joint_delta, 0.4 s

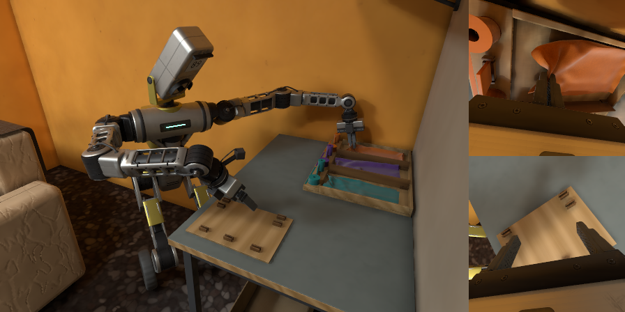R joints 93 13 -83 64 119 -75 -53, 509 64 850, -14 60 -79, 97 22 0, 100. L joints 29 97 -34 48 101 -75 79, 284 770 782, 21 15 -97, 79 56 26, 3. Torso joints 201. Base. Camera 1123 -258 1321, -81 40 -44, 45 89 -1

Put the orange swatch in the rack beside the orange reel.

L488490502491492466497502 B500500500
